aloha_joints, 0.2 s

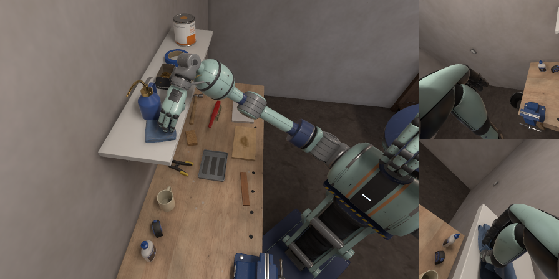R joints 123 54 -68 41 93 -97 -50, 568 -542 567, 25 -10 -96, 76 63 13, 10, tips 15 34 124, 21 57 125, 4 62 126, -13 55 122. L joints 170 -8 -105 31 131 -116 43, 312 -32 790, 0 0 -100, -100 0 0, 96, tips 15 12 123, 21 -106 124, 4 -106 125, -13 -107 122. Torso joints 491. Camera 784 -28 1144, -38 -52 -76, -81 59 0
[2.973, -0.138, -1.838, 0.541, 2.282, -2.016, 0.742, 1.00, 0.015, 0.012, 0.123, 0.021, -0.106, 0.124, 0.004, -0.106, 0.125, -0.013, -0.107, 0.122, 2.151, 0.943, -1.193, 0.713, 1.627, -1.699, -0.866, 0.11, 0.015, 0.034, 0.124, 0.021, 0.057, 0.125, 0.004, 0.062, 0.126, -0.013, 0.055, 0.122, 0.491]

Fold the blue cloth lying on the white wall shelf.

[2.972, -0.139, -1.839, 0.539, 2.281, -2.016, 0.740, 1.00, 0.015, 0.012, 0.123, 0.021, -0.106, 0.124, 0.004, -0.106, 0.125, -0.013, -0.107, 0.122, 2.164, 0.924, -1.196, 0.683, 1.617, -1.708, -0.876, 0.19, 0.015, 0.029, 0.125, 0.021, 0.063, 0.126, 0.004, 0.065, 0.126, -0.013, 0.062, 0.122, 0.491]
